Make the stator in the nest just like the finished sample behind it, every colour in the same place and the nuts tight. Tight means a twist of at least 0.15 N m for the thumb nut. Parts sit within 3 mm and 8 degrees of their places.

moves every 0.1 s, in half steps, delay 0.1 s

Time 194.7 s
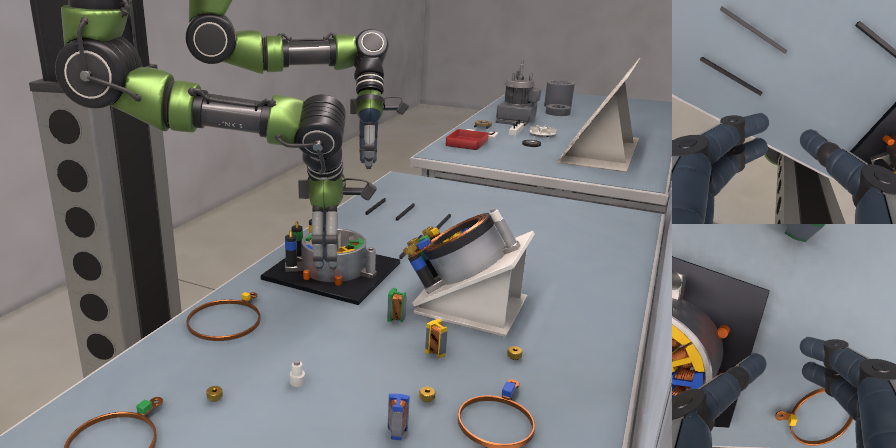C522 R500618495502598480493481402028t500477646i512522647m488522646e414538495 L521603595500600500499500400026t500522646i512479647m488479647e436538600

R472508340516520498500
R472508340516520500500
R474510342516518500500
R475512346514518502500
R476514363513516500500
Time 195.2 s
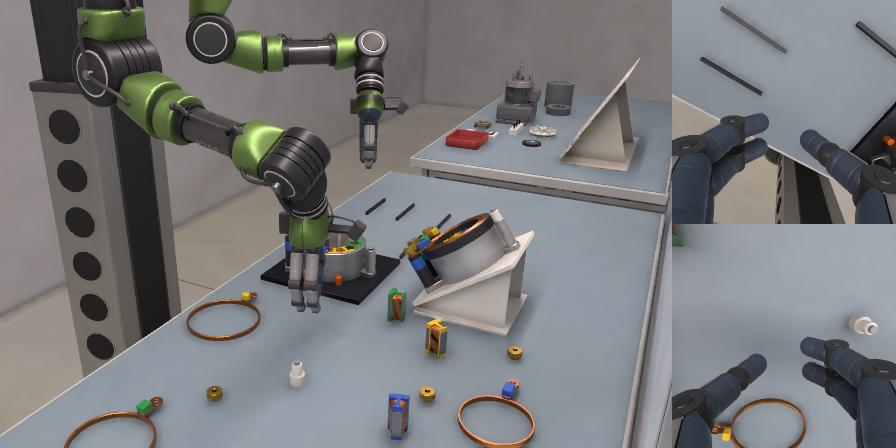C522 R495620463501600493480493402028t500477645i512522647m488522646e422539496 L521603595500600500499500400026t500522646i512479647m488479647e436538600

R480516388511514501500
R485514427
R490512459
hold
R498502494
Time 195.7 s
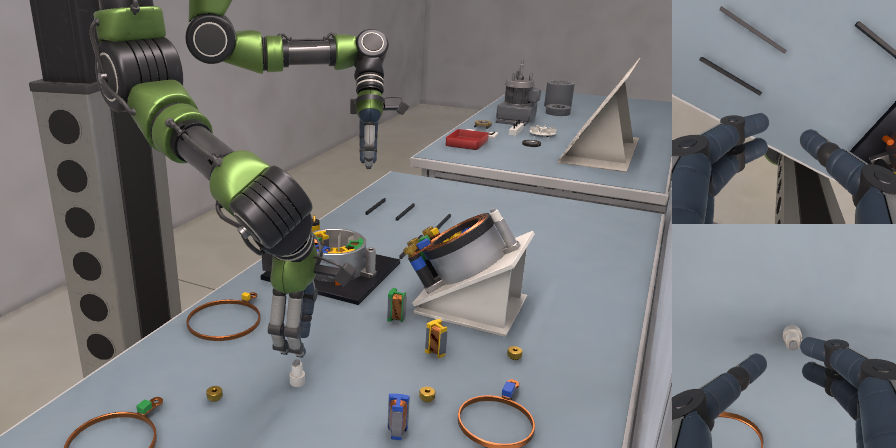C522 R491623442501600501471501404028t500477645i512522647m488522646e432538486 L521603595500600500499500400026t500522646i512479647m488479647e436538600

hold
hold
R500502500
R498516501
R500530503
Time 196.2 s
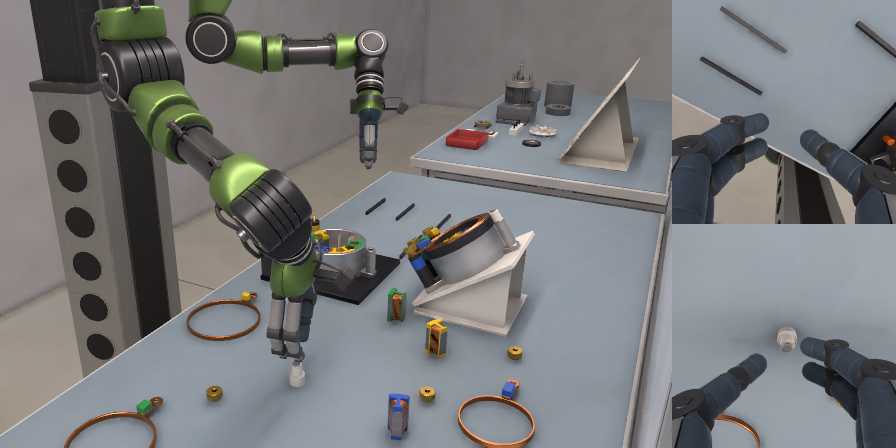C522 R491624441500600500471500404028t500477645i512522647m488522646e433538486 L521603595500600500499500400026t500522646i512479647m488479647e436538600

R500538503
R498538501498502501500
R498530501
R498522501
R498514501
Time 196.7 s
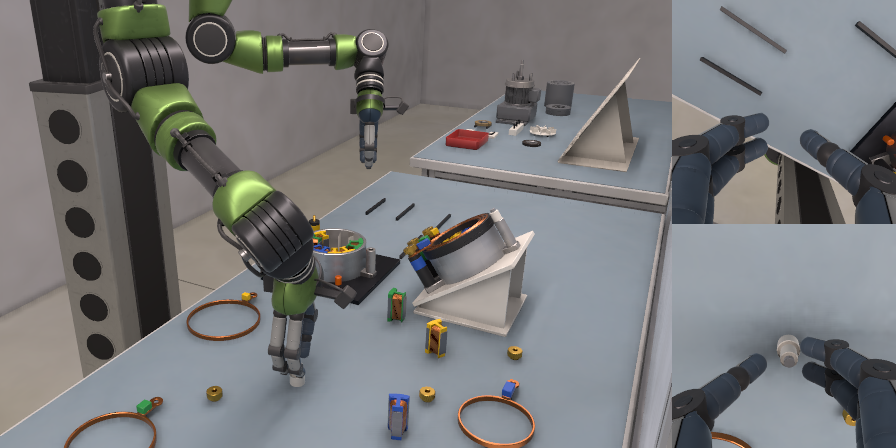C522 R491631442500600500471500404028t500477645i512522647m488522646e435538483 L521603595500600500499500400026t500522646i512479647m488479647e436538600

hold
hold
Rt500504500i500495500m500496500
Rt500505500m500495500
Rt500505500i500495500
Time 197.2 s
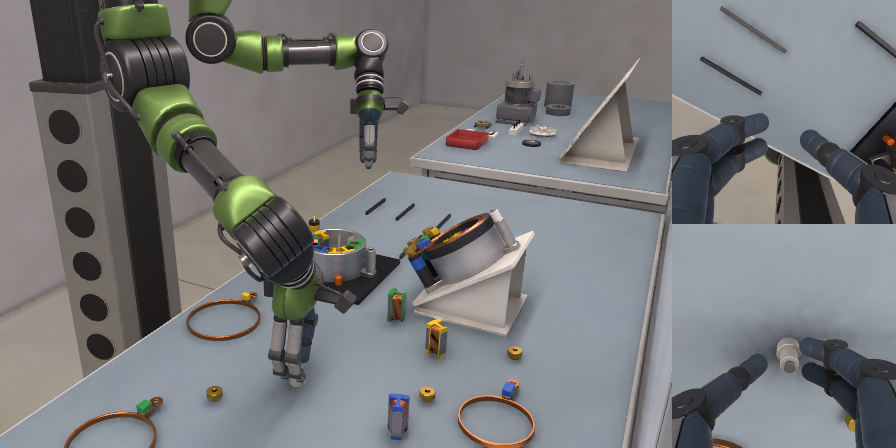C522 R491632442500600500471500404024t500479645i512520647m488521646e435538483 L521603595500600500499500400026t500522646i512479647m488479647e436538600

Rt500505500i500494500m500495500
Rt500505500i500495500m500495500
Rt500505500i500494500m500495500
Rt500505500i500494500m500495500
Rt500505500i500494500m500495500
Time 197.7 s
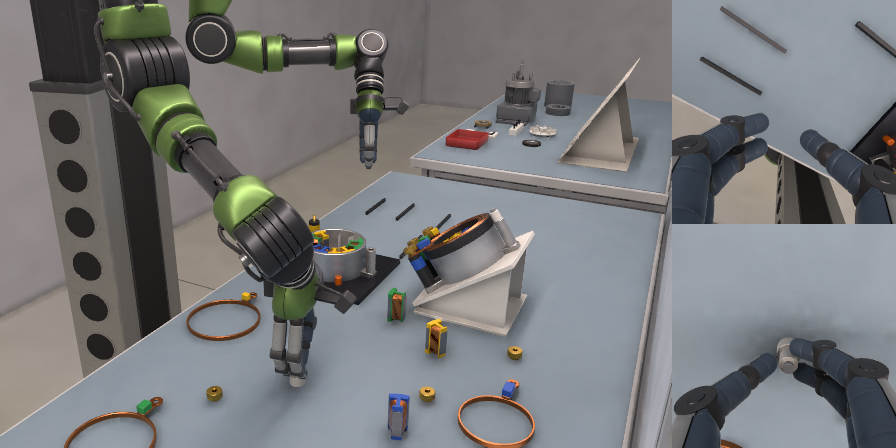C522 R491632442500600500471500404009t500486645i512512647m488513647e435538483 L521603595500600500499500400026t500522646i512479647m488479647e436538600

Rt500505500i500499500m500495500
Rt500503499i500497499m500498499
Rt500507496i500493496m500495497
Rt500511494i500489495m500492496
Rt500508496i500491496m500493497
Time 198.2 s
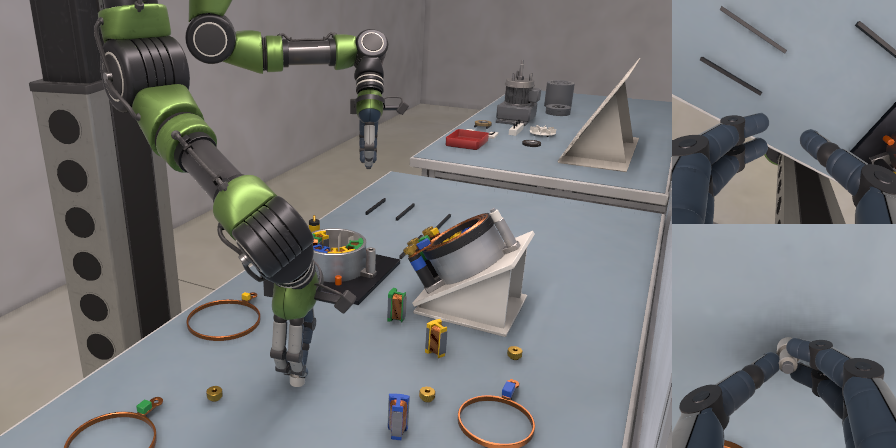C522 R491632442500600500471500404005t500489645i512511647m488511646e435538483 L521603595500600500499500400026t500522646i512479647m488479647e436538600

Rt500508497
Rt500508497
hold
Rt500509496m500493497
hold
Ri500491496
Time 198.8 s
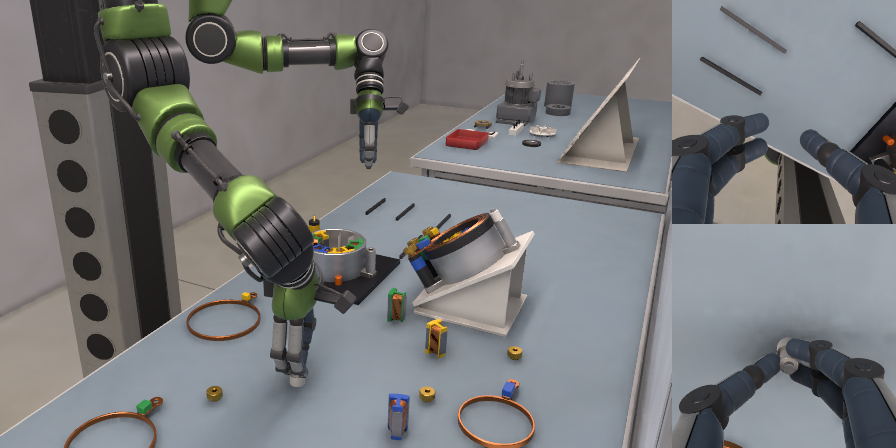C522 R491632442500600500471500404004t500490645i512510647m488511646e435538483 L521603595500600500499500400026t500522646i512479647m488479647e436538600

Rm500492497
hold
R498496501
hold
hold
hold
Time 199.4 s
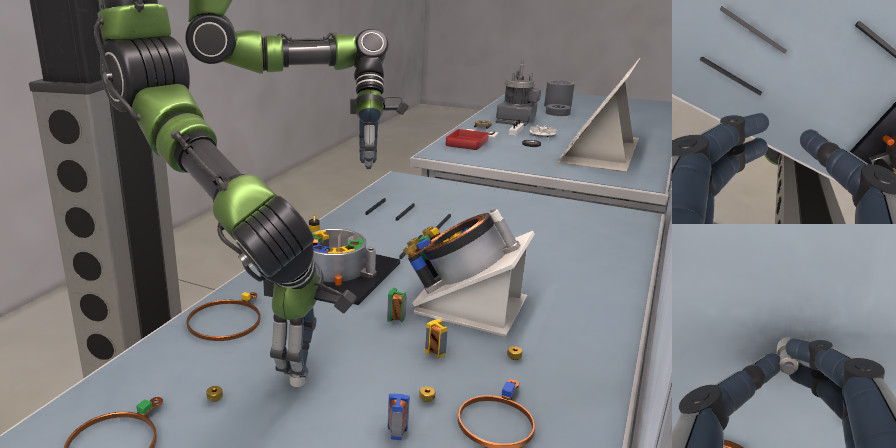C522 R491632442500600500471500404003t500490645i512510646m488511646e435538483 L521603595500600500499500400026t500522646i512479647m488479647e436538600

R498496501
R498490501
R500476503
R501464504
R508454517500502500500
R516450536500506500500
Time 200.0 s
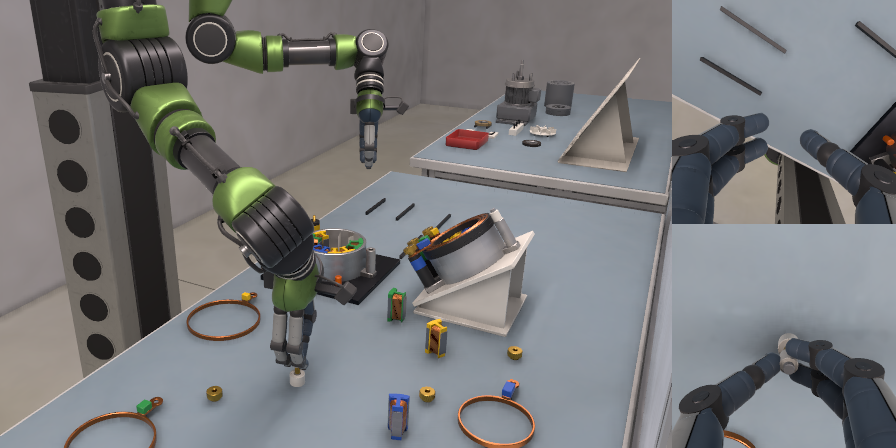C522 R492628442500600500471500404003t500490645i512510646m488511646e434538484 L521603595500600500499500400026t500522646i512479647m488479647e436538600

R528454567498512501500
R540460596498518504500
R548464621498524504500
R553466634500526503500t500510495i500490496
R554468641500528500500t500511495i500489496m500491497
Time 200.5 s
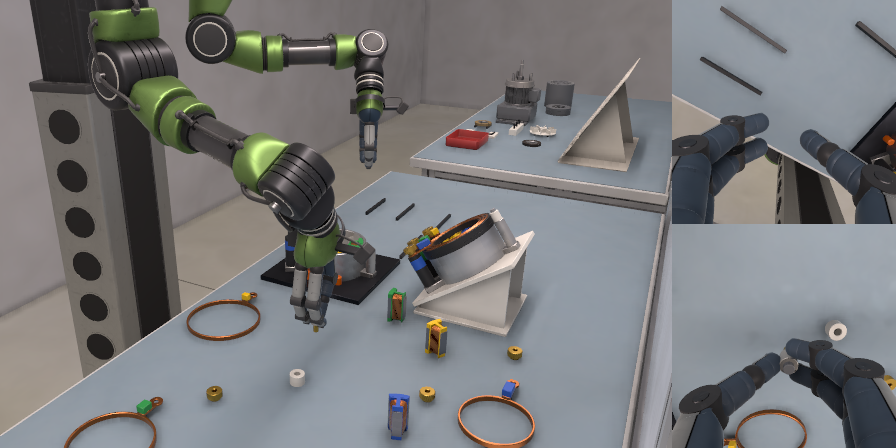C522 R499620458497600498460497408003t500490645i512510646m488511646e428539492 L521603595500600500499500400026t500522646i512479647m488479647e436538600

R554468644500528500500
R552470645499530498500
R549468645500530497500
R549468645502530496500
R549470645503528495500
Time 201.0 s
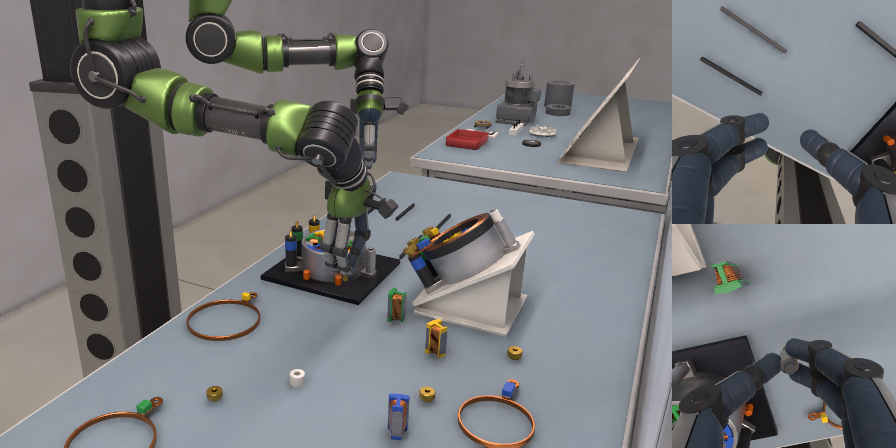C522 R510613488496600497443495418003t500490644i512510647m488511646e421539496 L521603595500600500499500400026t500522646i512479647m488479647e436538600

R546476645503526495500
R543484640504526492500
R534498619504522492500
R525510595505516493500
R515516560
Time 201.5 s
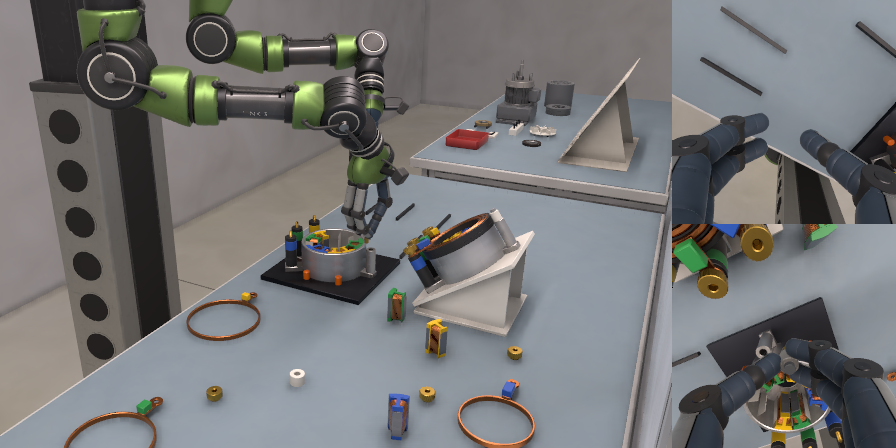C522 R519610515499600499429498430003t500490644i512510647m488511646e422539494 L521603595500600500499500400026t500522646i512479647m488479647e436538600

R508516532
R503510513502502499500
hold
hold
hold
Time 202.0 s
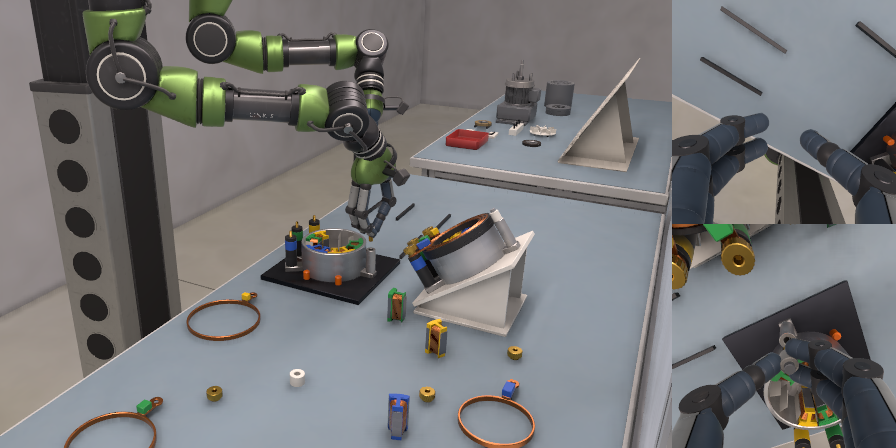C522 R521613521500600500427500432003t500490644i512510647m488511646e424539494 L521603595500600500499500400026t500522646i512479647m488479647e436538600

R499500498
R500502497497500502500
R503506495495502507500
R503508495495502507500
R500512497497500505500
R497514500
R497514500
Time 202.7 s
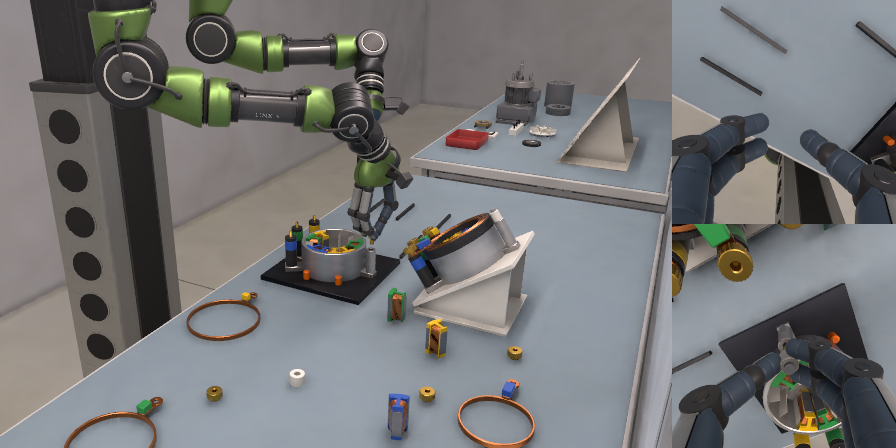C522 R521614520497600498426496432003t500490644i512510647m488511646e427539495 L521603595500600500499500400026t500522646i512479647m488479647e436538600

R497514500
R497514500
R500514500
R498514501
R497514500
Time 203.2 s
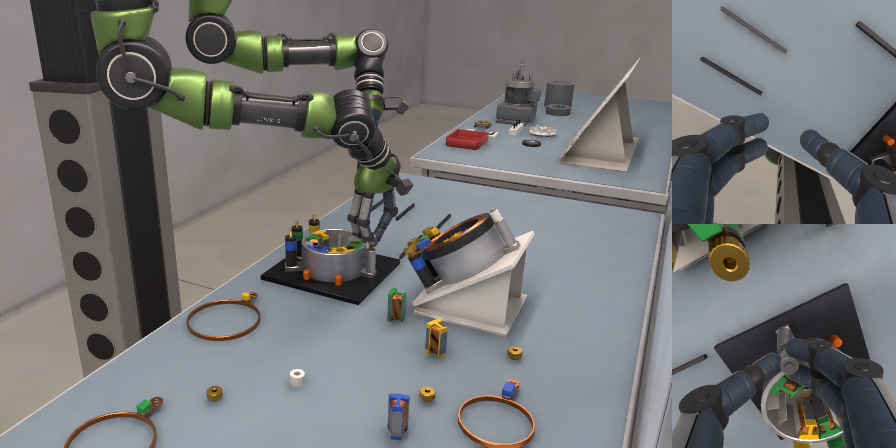C522 R521617520496600498427496432003t500490644i512510647m488511646e428539495 L521603595500600500499500400026t500522646i512479647m488479647e436538600

R499498498
hold
hold
R497494500
hold
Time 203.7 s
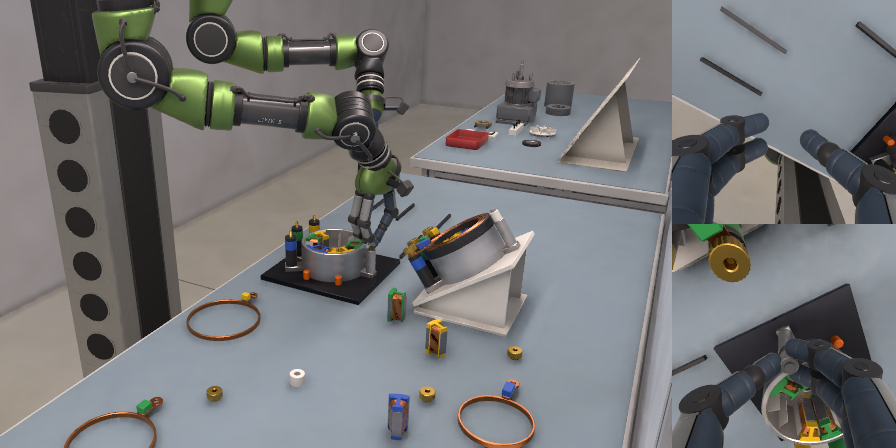C522 R521618520496600498427495432002t500490644i512509647m488511646e428539495 L521603595500600500499500400026t500522646i512479647m488479647e436538600

hold
R497500500t500507497i500493497m500494497
R499504498
R497506500
R497508500m500494498
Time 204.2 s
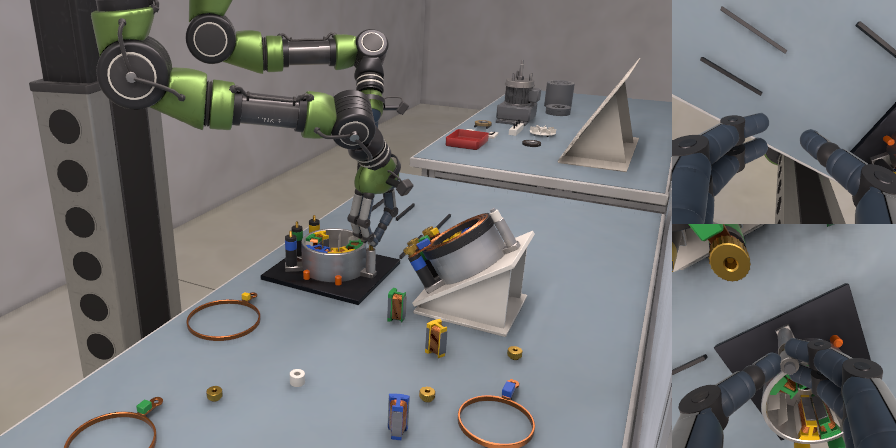C522 R521617520496600498427496432003t500490644i512509647m488511646e428539495 L521603595500600500499500400026t500522646i512479647m488479647e436538600

R497510500
R497510500
R500508500
R500506500
hold
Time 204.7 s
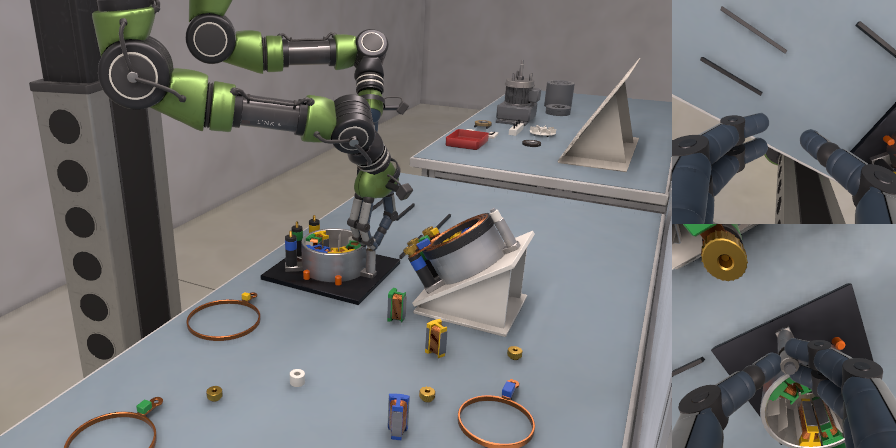C522 R521619520496600498427496432003t500490644i512510647m488511646e429539495 L521603595500600500499500400026t500522646i512479647m488479647e436538600

R499500498
hold
Rt500508497i500492497m500492498
Rt500511496i500490496m500491497
R499502498t500518491i500484492m500485493
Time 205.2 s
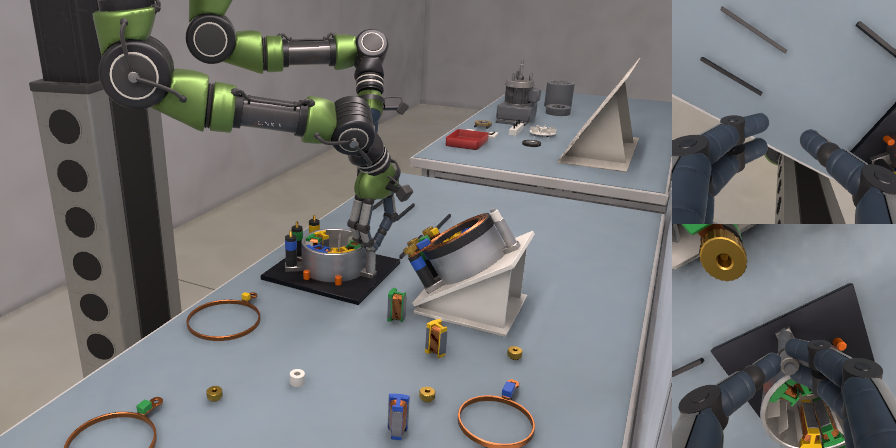C522 R521620520496600498427496432003t500490644i512509647m488511646e429539495 L521603595500600500499500400026t500522646i512479647m488479647e436538600

R499508498t500523487i500480490m500481491
R499512498
R499516498m500481491
R499520498
R499524498
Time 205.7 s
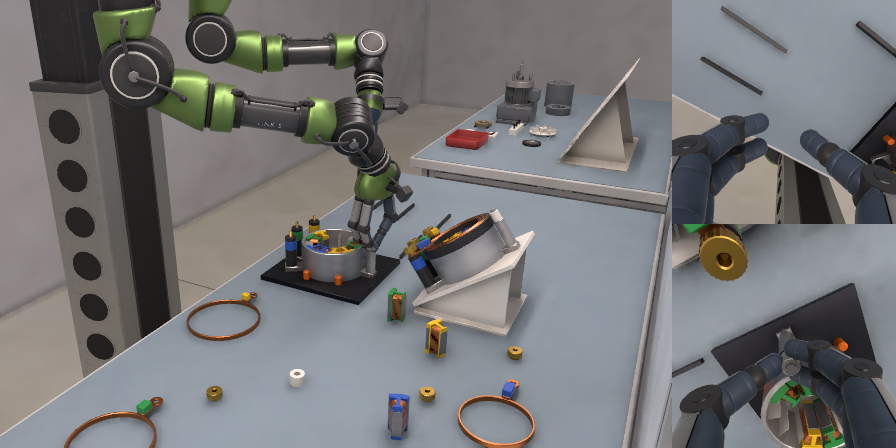C522 R521620521496600498427496432000t500492643i512509646m488510646e429539495 L521603595500600500499500400026t500522646i512479647m488479647e436538600

hold
R499500498
hold
hold
hold
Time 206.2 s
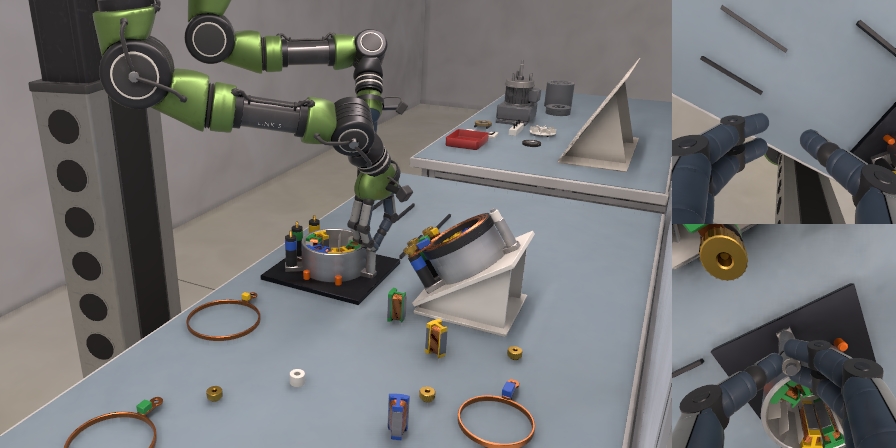C522 R521620521496600497427495432000t500492643i512509646m488510646e429539495 L521603595500600500499500400026t500522646i512479647m488479647e436538600

hold
hold
R498504497
R498508497
R498514497
R498518497
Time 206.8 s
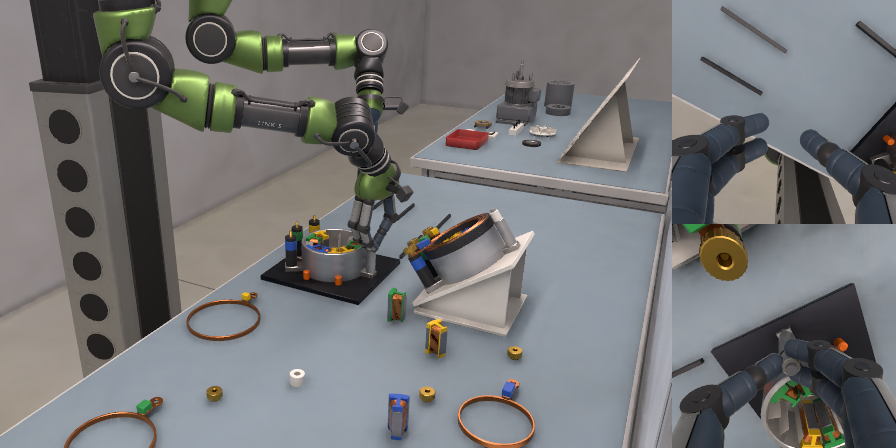C522 R521620521496600498427496432000t500492643i512509646m488510646e429539495 L521603595500600500499500400026t500522646i512479647m488479647e436538600

R498522497
R496528498
R496532498
R498534497
R502502499
